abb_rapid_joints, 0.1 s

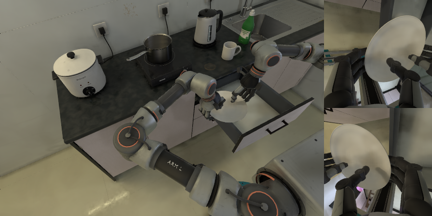R joints 83 41 -75 111 -83 81 -20, 454 -80 923, 0 37 -93, 0 -93 -37, 41, tips 0 -30 145, 23 29 147, 0 29 147, -23 28 147. L joints 94 39 -89 110 -78 71 -20, 454 60 923, 0 -38 -93, 0 -93 38, 40, tips 0 30 145, 23 -28 146, 0 -28 147, -23 -28 147. Torso joints 575. Base. Camera 96 451 1605, 58 -20 -79, -44 -89 -9
T_ROB_R: MoveAbsJ [83.5,40.6,-75.5,110.6,-83.4,80.7,-20.5], vmax, fine, tool0;
T_ROB_R: g_MoveTo 40.7;
T_ROB_R: Set_thumb [0.0,-29.8,144.6];
T_ROB_R: Set_index [23.0,28.5,146.6];
T_ROB_R: Set_middle [0.0,28.7,146.6];
T_ROB_R: Set_ring [-23.0,28.3,146.7];
T_ROB_L: MoveAbsJ [94.3,38.9,-89.4,109.8,-78.3,71.1,-20.0], vmax, fine, tool0;
T_ROB_L: g_MoveTo 40.4;
T_ROB_L: Set_thumb [0.0,29.6,144.8];
T_ROB_L: Set_index [23.0,-28.2,146.5];
T_ROB_L: Set_middle [0.0,-28.4,146.6];
T_ROB_L: Set_ring [-23.0,-28.5,146.6];
Set_torso [575.0];
Set_base [0.0,0.0,0.0];

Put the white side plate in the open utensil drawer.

T_ROB_R: MoveAbsJ [83.6,40.6,-75.4,110.9,-83.4,80.8,-20.2], vmax, fine, tool0;
T_ROB_R: g_MoveTo 36.6;
T_ROB_R: Set_thumb [0.0,-29.7,144.7];
T_ROB_R: Set_index [23.0,28.2,146.5];
T_ROB_R: Set_middle [0.0,24.9,145.8];
T_ROB_R: Set_ring [-23.0,28.1,146.5];
T_ROB_L: MoveAbsJ [94.4,38.9,-89.3,110.2,-78.3,71.1,-19.7], vmax, fine, tool0;
T_ROB_L: g_MoveTo 37.0;
T_ROB_L: Set_thumb [0.0,30.1,144.9];
T_ROB_L: Set_index [23.0,-28.3,146.2];
T_ROB_L: Set_middle [0.0,-24.6,145.8];
T_ROB_L: Set_ring [-23.0,-28.1,146.5];
Set_base [-0.7,-15.2,0.0];
